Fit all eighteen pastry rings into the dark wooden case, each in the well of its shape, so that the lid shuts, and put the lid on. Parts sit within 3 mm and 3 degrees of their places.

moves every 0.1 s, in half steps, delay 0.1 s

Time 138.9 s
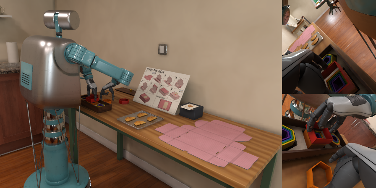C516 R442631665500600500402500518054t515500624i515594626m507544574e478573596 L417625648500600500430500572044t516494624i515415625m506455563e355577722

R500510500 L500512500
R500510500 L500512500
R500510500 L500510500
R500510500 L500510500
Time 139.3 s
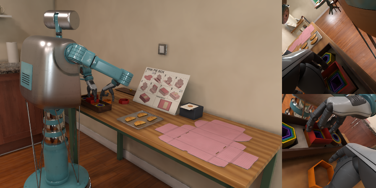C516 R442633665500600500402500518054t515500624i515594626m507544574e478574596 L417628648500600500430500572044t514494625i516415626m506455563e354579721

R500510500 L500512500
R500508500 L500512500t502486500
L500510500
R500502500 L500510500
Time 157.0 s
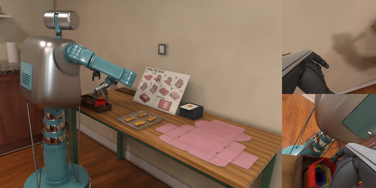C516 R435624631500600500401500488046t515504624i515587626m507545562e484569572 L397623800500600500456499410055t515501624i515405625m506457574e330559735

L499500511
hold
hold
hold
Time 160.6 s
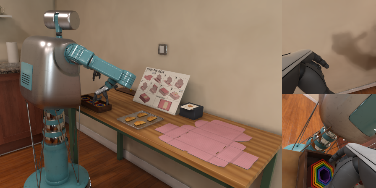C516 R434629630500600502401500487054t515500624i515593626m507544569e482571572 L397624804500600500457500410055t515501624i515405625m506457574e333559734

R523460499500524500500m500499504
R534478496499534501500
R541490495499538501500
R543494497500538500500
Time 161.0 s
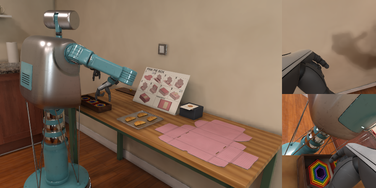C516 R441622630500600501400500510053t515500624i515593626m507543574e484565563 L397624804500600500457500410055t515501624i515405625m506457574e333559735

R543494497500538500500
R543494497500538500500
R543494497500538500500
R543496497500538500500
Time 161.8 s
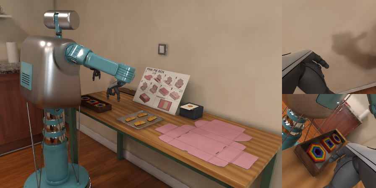C516 R459619628500600501421500561053t515500624i515593626m507543574e481557546 L397624804500600500457500410055t515501624i515405625m506457574e333558735

R543494494500540500500
R543492494500540500500
R541494495499538499500
R541494495500538500500
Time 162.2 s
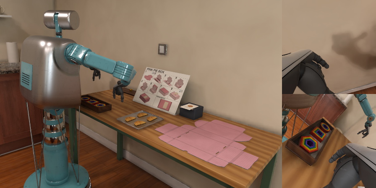C516 R467618627500600501439500579053t515500624i515593626m507543574e479554541 L397624804500600500457500410055t515501624i515405625m506457574e333558735

R544494496500538500500
R546494494500538500500
R544494496500538500500
R541494495500538500500
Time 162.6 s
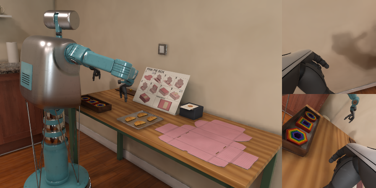C516 R477617626500600500466500594053t515500624i515593626m507543574e477550536 L397624804500600500457500410055t515501624i515405625m506457574e333558735

R540494497500532500500
R537494497499522499500
R526496499499512499500
hold
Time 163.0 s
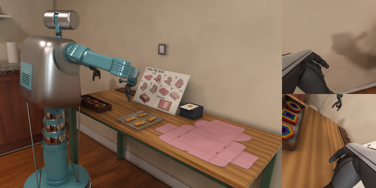C516 R484616625500600499483501598053t515500624i515593626m507543574e476549535 L397624804500600500457500410055t515501624i515405625m506457574e333558735

R501500499501502499500
hold
hold
B500500499
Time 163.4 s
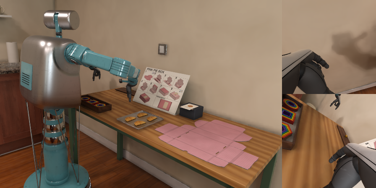C516 R485615625501600500484500599053t515500624i515593626m507543574e476548534 L397624804500600500457500410055t515501624i515405625m506457574e333558735

B498502492
B496505480
B493508467
L500500500 B490511456
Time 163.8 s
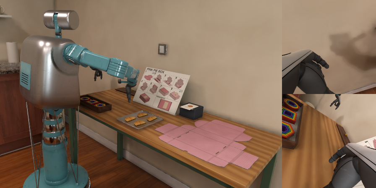C516 R483616618501600500490500599053t515500624i515593626m507543574e469548528 L405624802500600500452500412055t515501624i515405625m506457574e338558736

R500500500 B488513446
B487515438
B486517432
B485518428
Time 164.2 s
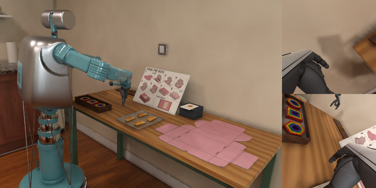C516 R475616596501600500508500600053t515500624i515593626m507543574e445548510 L432624791500600500437500423055t515501624i515405625m506457574e354559739

B484518425
B484518424
B485518426
B486518431
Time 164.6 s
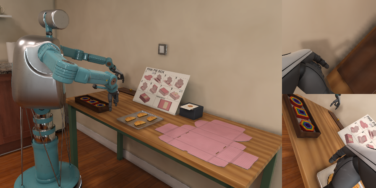C516 R458616571501600500531500595053t515500624i515593626m507543574e410548494 L461624771500600500421500439055t515501624i515405625m506457574e374559737

B487516438
B489513445
B491511454
B493508465
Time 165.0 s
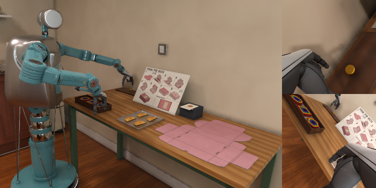C516 R443616555501600500547500589053t515500624i515593626m507543574e382548488 L480624752500600500411500454055t515501624i515405625m506457574e388559734

B495505478
B497502490
hold
hold
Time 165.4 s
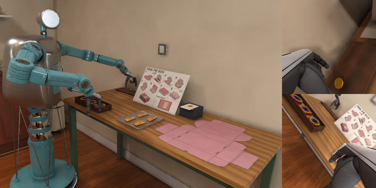C516 R439616552501600500550500586053t515500624i515593626m507543574e375548487 L484624747500600500409500458055t515501624i515405625m506457574e391559733

L500510500t500498500i500501500
L499520501t500493500i500507500
L499524501t500488500i500512500
L499524499t500488500i500511500
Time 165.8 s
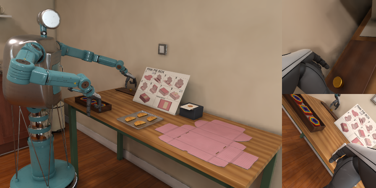C516 R439616552501600500550500587053t515500624i515593626m507543574e375548487 L484626747500600500410500457048t515497624i515410626m506457574e392559732

L499524499t500494500i500505500
L500524500t500496500i500504500m500500499
L500524500t500500499i500502500m500499500
L500522500t500497500i500504500
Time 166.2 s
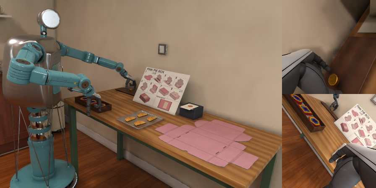C516 R439616552501600500550500587053t515500624i515593626m507543574e375548487 L484631747500600500409500458035t515488624i515419626m506457574e392562731

L500514500t500500501i500501500m500500501
Lt500494500i500507499m500500499
Lt500498500i500502500m500501500
Lt500497500i500503500
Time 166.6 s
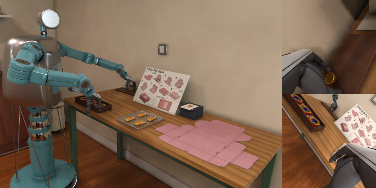C516 R439616552501600500550500587053t515500624i515593626m507543574e375548487 L484634747500600500409500458029t515484625i515423625m506457574e393563729

Lt500501500i500498500m500500501
hold
Lt500497500i500503500
Lt500491500i500509500
Lt500488500i500512500
Lt500488500i500512500
Lt500489500i501511500
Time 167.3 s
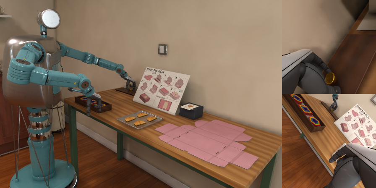C516 R439616552501600500550500587053t515500624i515593626m507543574e375548487 L484634747500600500409500458015t515475625i515432625m506457575e393563729

Lt500500499i500502499m500500499
Lt501497498i501505498m500500498
Lt501492497i501509497m500500497
L500496500t501490497i501509497m500500497
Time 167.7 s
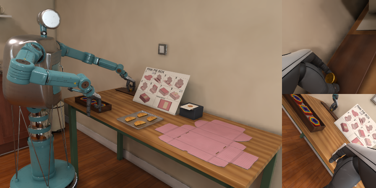C516 R439616552501600500550500587053t515500624i515593626m507543574e375548487 L484634747500600500409500458011t515472624i515435625m506456573e393564729

L500484500t501488497i502511497m500500497
L501470501m500500497
L501454501i501510497m500500497
L497442497m500500497
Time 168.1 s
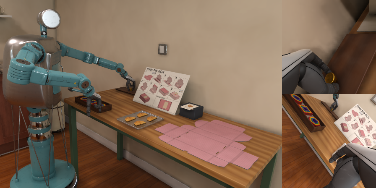C516 R439616552501600500550500587053t515500624i515593626m507543574e375548487 L484630747500600500409500458010t515471624i516436625m506456569e392561731

L483442483
L465452467m500500497
L448472447
L437488435m500500497e451484538
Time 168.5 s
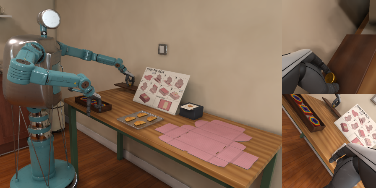C516 R439616552501600500550500587053t515500624i515593626m507543574e375548487 L479620742501600501410501457010t516471624i515437625m507456566e384557739

L431498428
L429500429
L431500428m500499499
L431498428
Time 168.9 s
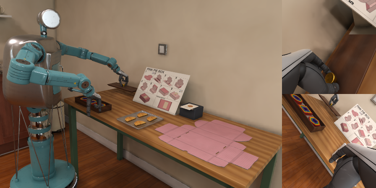C516 R439616552501600500550500587053t515500624i515593626m507543574e375548487 L465619728501600501410501457010t516471624i515437625m507456564e375555745

L429498426499502501500
L429498426
L431500422
L435500421
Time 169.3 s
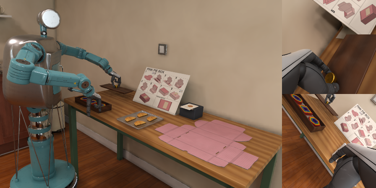C516 R439616552501600500550500587053t515500624i515593626m507543574e375548487 L452619714501600500409501458010t516471624i515437625m507455563e371556747

L440500417500502503500e513506494
L443500414
L450500411
L453502408
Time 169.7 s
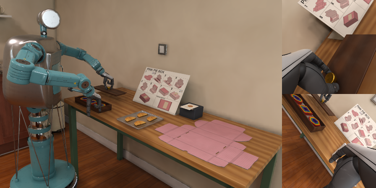C516 R439616552501600500550500587053t515500624i515593626m507543574e375548487 L439619698501600500409501459010t516471624i515437625m507455563e373558746

L457500407
L460500407
L462500406499502501500e557538441
L463500407e558538433
